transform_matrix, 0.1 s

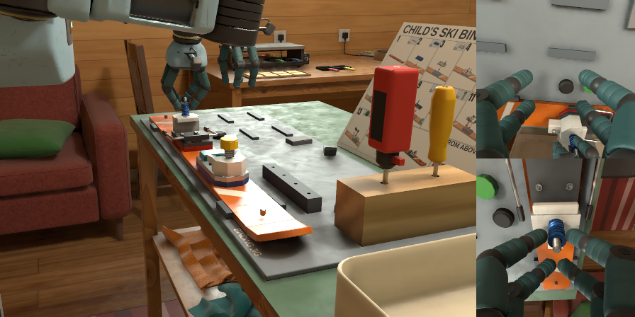R 355 130 922, -3 23 -97, -100 0 3, 18, tips 19 -16 130, 19 18 131, -19 10 131, -19 -7 131. L 494 164 955, 0 0 -100, 8 -100 0, 45, tips 19 31 131, 19 -31 131, -19 -31 131, -19 31 131. Base. Camera 89 -955 1140, 32 90 -30, 94 -34 0
right matrix: -0.011 -1.000 -0.025 0.355 -0.974 0.005 0.226 0.130 -0.226 0.027 -0.974 0.922; gripper: 0.018; thumb: 0.019 -0.016 0.130; index: 0.019 0.018 0.131; middle: -0.019 0.010 0.131; ring: -0.019 -0.007 0.131
left matrix: 0.997 0.082 0.000 0.494 0.082 -0.997 0.003 0.164 0.001 -0.003 -1.000 0.955; gripper: 0.045; thumb: 0.019 0.031 0.131; index: 0.019 -0.031 0.131; middle: -0.019 -0.031 0.131; ring: -0.019 0.031 0.131
base: 0.000 0.000 0.000

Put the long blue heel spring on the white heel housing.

right matrix: -0.011 -1.000 -0.025 0.355 -0.974 0.005 0.226 0.131 -0.226 0.027 -0.974 0.923; gripper: 0.034; thumb: 0.019 -0.024 0.131; index: 0.019 0.025 0.131; middle: -0.019 0.021 0.131; ring: -0.019 -0.021 0.131
left matrix: 0.997 0.082 0.001 0.494 0.082 -0.997 0.004 0.164 0.001 -0.003 -1.000 0.955
